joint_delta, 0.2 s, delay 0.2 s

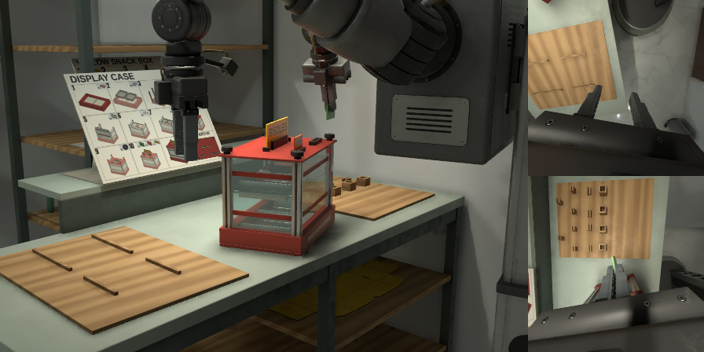R joints 133 28 -134 125 -74 16 80, 445 -333 284, 2 -34 -94, -100 -5 -1, 3. L joints 128 49 -119 133 -74 18 -136, 401 319 275, 0 0 -100, -80 59 0, 49. Torso joints 808. Base. Camera -217 1101 454, 50 -84 -22, -86 -51 0

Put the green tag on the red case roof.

R486396581535524537618497 B500500500
